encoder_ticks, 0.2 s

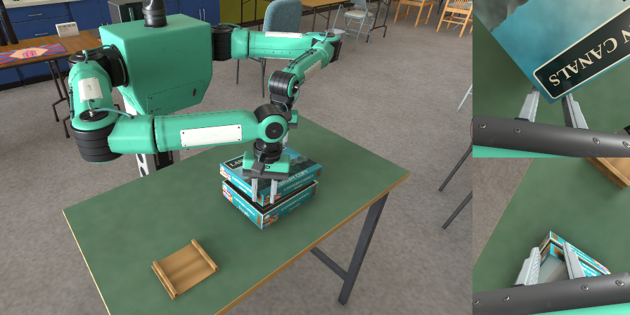R joints 90 19 -89 79 -95 93 -74, 674 -63 117, 6 -7 -100, -72 -69 1, 34. L joints 90 47 -92 120 87 -84 28, 497 165 93, 4 -6 -100, -72 -69 1, 34. Torso joints 595. Base. Camera 1099 -500 681, -63 51 -59, 63 78 0
3078,2262,1037,2946,968,3108,1210,34,3070,2577,1004,3415,3042,1089,2364,34,595,0,0,2048

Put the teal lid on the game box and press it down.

3072,2257,1036,2947,969,3104,1214,32,3065,2577,1004,3416,3033,1097,2365,32,595,0,0,2048
